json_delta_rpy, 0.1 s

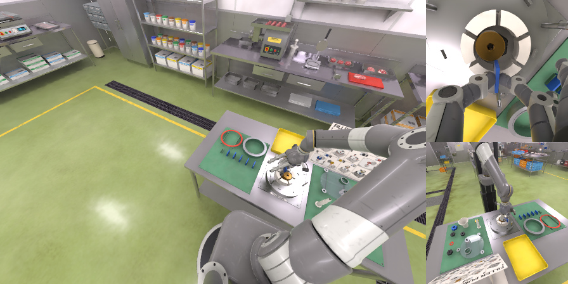R 576 -59 108, -4 7 -100, -41 91 8, 1, tips 0 -13 176, 30 98 176, 0 11 178, -30 97 176. Base. Camera 8 187 911, 55 25 -80, 41 -91 0

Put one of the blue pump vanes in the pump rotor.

{"arm": {"position": {"x": -0.1, "y": 0.0, "z": -1.7}}}
